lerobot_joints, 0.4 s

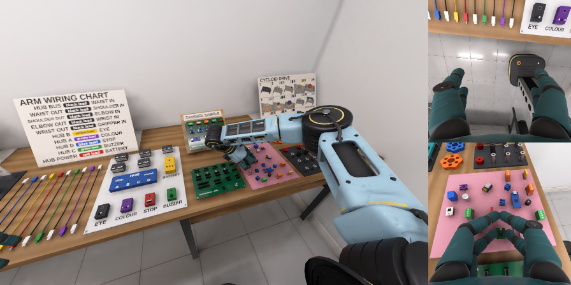R joints 100 37 -118 92 -104 109 62, 480 -330 844, -11 -71 -70, -99 16 -1, 0, tips 19 -7 130, 19 6 130, -19 16 131, -19 -12 131. L joints 101 90 -74 125 -74 112 -52, 334 360 991, 0 0 -100, 0 -100 0, 112, tips 19 66 131, 19 -66 131, -19 -66 131, -19 66 131. Torso joints 591. Base. Camera 134 -29 1302, 72 -27 -63, -35 -94 0
{"right_j1.pos": 100.3, "right_j2.pos": 36.6, "right_j3.pos": -117.8, "right_j4.pos": 91.5, "right_j5.pos": -103.6, "right_j6.pos": 108.6, "right_j7.pos": 61.6, "right_grip.pos": 0, "right_thumb_x.pos": 18.6, "right_thumb_y.pos": -6.9, "right_thumb_z.pos": 130.2, "right_index_x.pos": 18.6, "right_index_y.pos": 6.5, "right_index_z.pos": 130.3, "right_middle_x.pos": -18.6, "right_middle_y.pos": 15.8, "right_middle_z.pos": 131.5, "right_ring_x.pos": -18.6, "right_ring_y.pos": -12.0, "right_ring_z.pos": 130.9, "left_j1.pos": 101.5, "left_j2.pos": 90.2, "left_j3.pos": -74.4, "left_j4.pos": 125.2, "left_j5.pos": -73.6, "left_j6.pos": 111.9, "left_j7.pos": -51.8, "left_grip.pos": 100, "left_thumb_x.pos": 18.6, "left_thumb_y.pos": 66.1, "left_thumb_z.pos": 131.0, "left_index_x.pos": 18.6, "left_index_y.pos": -66.1, "left_index_z.pos": 131.0, "left_middle_x.pos": -18.6, "left_middle_y.pos": -66.1, "left_middle_z.pos": 131.0, "left_ring_x.pos": -18.6, "left_ring_y.pos": 66.1, "left_ring_z.pos": 131.0, "t1.pos": 590.7, "forward.pos": 0.0, "left.pos": 0.0, "turn_left.pos": 0.0}

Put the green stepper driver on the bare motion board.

{"right_j1.pos": 110.3, "right_j2.pos": 48.3, "right_j3.pos": -120.0, "right_j4.pos": 114.7, "right_j5.pos": -116.4, "right_j6.pos": 100.6, "right_j7.pos": 41.9, "right_grip.pos": 0, "right_thumb_x.pos": 18.6, "right_thumb_y.pos": -5.2, "right_thumb_z.pos": 129.5, "right_index_x.pos": 18.6, "right_index_y.pos": 3.3, "right_index_z.pos": 128.7, "right_middle_x.pos": -18.6, "right_middle_y.pos": 8.8, "right_middle_z.pos": 129.2, "right_ring_x.pos": -18.6, "right_ring_y.pos": -7.2, "right_ring_z.pos": 129.3, "left_j1.pos": 101.5, "left_j2.pos": 90.1, "left_j3.pos": -74.4, "left_j4.pos": 125.2, "left_j5.pos": -73.7, "left_j6.pos": 111.8, "left_j7.pos": -51.8, "left_grip.pos": 100, "left_thumb_x.pos": 18.6, "left_thumb_y.pos": 66.1, "left_thumb_z.pos": 131.0, "left_index_x.pos": 18.6, "left_index_y.pos": -66.1, "left_index_z.pos": 131.1, "left_middle_x.pos": -18.6, "left_middle_y.pos": -66.1, "left_middle_z.pos": 131.1, "left_ring_x.pos": -18.6, "left_ring_y.pos": 66.1, "left_ring_z.pos": 131.0, "t1.pos": 590.8, "forward.pos": -0.1, "left.pos": 0.0, "turn_left.pos": 0.0}
